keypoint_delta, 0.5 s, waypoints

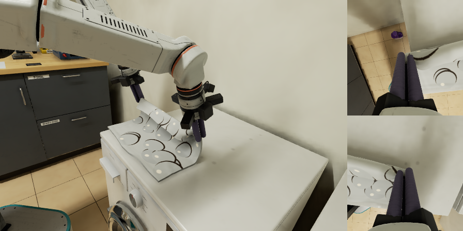R 96 305 494, 27 93 23, 94 -31 13, 8. L -121 305 760, 28 93 23, 63 0 -77, 8. Camera 406, 3 44 90, 100 -6 0

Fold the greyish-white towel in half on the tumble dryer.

R484500488478506479471515479 L486500489468511485478511473
